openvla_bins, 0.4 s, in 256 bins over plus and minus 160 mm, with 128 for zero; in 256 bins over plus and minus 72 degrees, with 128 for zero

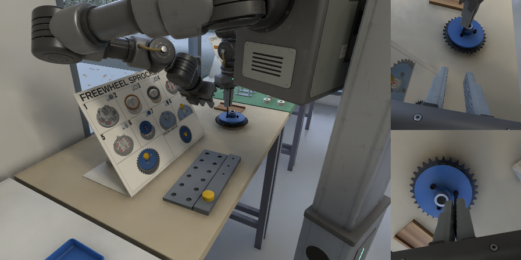R 130 -105 1045, 1 89 45, -85 24 -47, 5. L 40 -92 905, 37 35 86, 86 24 -46, 24. Base. Camera 1358, 0 -89 -45

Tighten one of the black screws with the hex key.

129 129 128 128 209 169 1 128 128 128 128 128 128 57 128 128 128
